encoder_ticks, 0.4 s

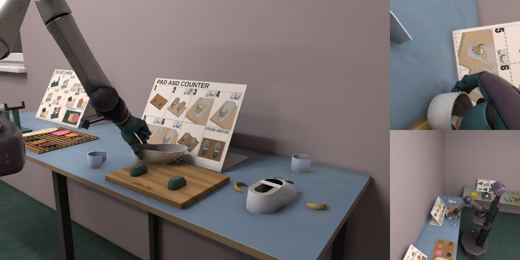R joints -38 46 -29 121 -30 -31 -3, 522 98 828, 33 -34 -88, 63 77 -6, 72, tips 15 3 125, 24 90 126, 6 90 125, -10 41 66, -22 39 59. Torso joints 680. Base. Camera 24 -810 1160, 60 76 -24, 78 -62 0
1616,2574,1713,3422,1701,1694,2014,72,15,3,125,24,90,126,6,90,125,-10,41,66,-22,39,59,680,0,0,2048

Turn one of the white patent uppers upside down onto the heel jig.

1615,2574,1714,3422,1701,1695,2014,60,15,9,124,24,84,126,6,81,125,-10,40,66,-21,39,60,680,0,0,2048
